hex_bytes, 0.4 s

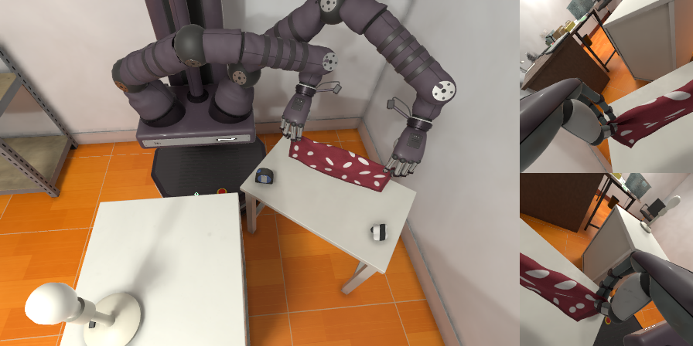R 135 696 641, -1 100 -2, -43 -2 -90, 1, tips 16 24 139, 21 39 139, 7 39 139, -12 42 136, -27 45 120. L 413 695 509, -1 100 -1, 43 2 90, 0, tips 15 -30 140, 22 -45 142, 2 -42 140, -12 -42 136, -27 -44 121. Camera 1381, 1 82 58, 100 -1 0

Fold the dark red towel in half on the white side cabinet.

51AACD5998497FA706FFF800800800800800800800800800800800800800800800AEA65B5917AD80A70AFFF800800800800800800800800800800800800800800800
